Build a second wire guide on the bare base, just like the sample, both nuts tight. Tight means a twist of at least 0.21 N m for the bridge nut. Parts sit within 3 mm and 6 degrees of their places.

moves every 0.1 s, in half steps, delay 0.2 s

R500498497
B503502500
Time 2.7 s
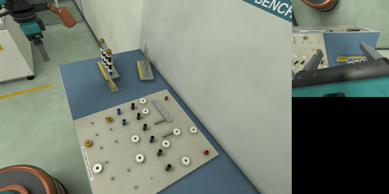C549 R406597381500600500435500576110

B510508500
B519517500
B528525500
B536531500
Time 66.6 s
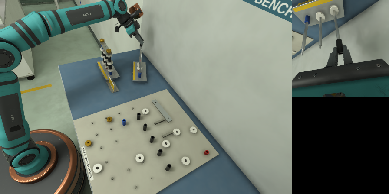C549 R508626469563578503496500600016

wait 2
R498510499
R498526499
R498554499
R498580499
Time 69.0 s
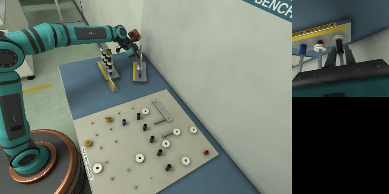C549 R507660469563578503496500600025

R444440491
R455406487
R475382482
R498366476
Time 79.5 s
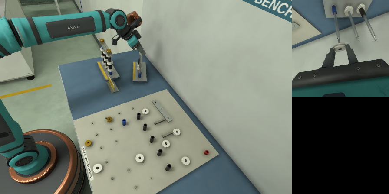C549 R509623439560578519469500595033

R498528500
R498520498
R496512498
hold
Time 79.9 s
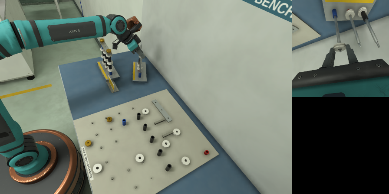C549 R509629439560577520469500595033

hold
hold
hold
R498506498
R500520498
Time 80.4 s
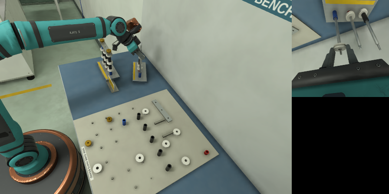C549 R509630439560578519469500595033

R500542500
R500564500
R498584498
R498594498
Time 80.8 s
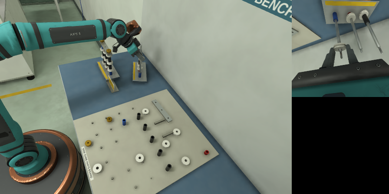C549 R509634439560578520469500595033

R498596498
R498590498
R498572498
R498550498
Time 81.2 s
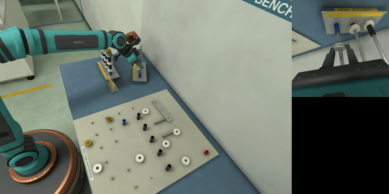C549 R509649439560578519469500595033

R498530498
R498516498
hold
R498502500500500500510
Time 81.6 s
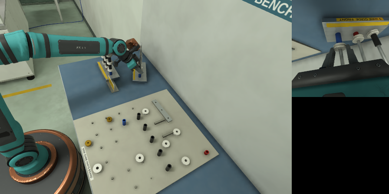C549 R509658439560578519469500595033

hold
hold
hold
hold
hold
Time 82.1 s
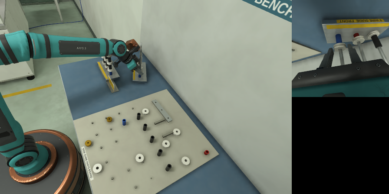C549 R509659439560578519469500595043

R488494496
R476486489
R457470475500502500500
R445452457
R456434431500506500500
R476422407500508500500
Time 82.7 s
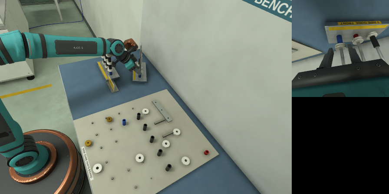C549 R505656437560578519470500595043

R498420390500512500500
R508426378500512502497
R515440368498514500500
R517456362498514500497
